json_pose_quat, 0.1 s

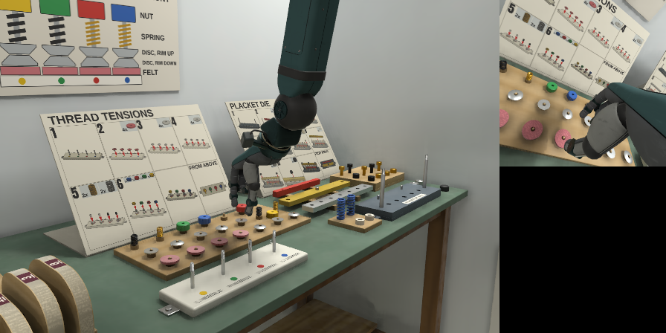R 637 -4 84, 5 14 -99, 97 -23 2, 28, tips 15 17 124, 15 76 125, 6 44 74. Camera -17 574 341, 72 -66 -20, -68 -74 0
{"arm": {"position": [0.637, -0.004, 0.084], "rotation": [0.037, -0.782, -0.619, -0.065], "gripper": 0.028, "thumb": [0.015, 0.017, 0.124], "index": [0.015, 0.076, 0.125], "middle": [0.006, 0.044, 0.074]}}

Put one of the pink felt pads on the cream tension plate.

{"arm": {"position": [0.637, -0.005, 0.081]}}
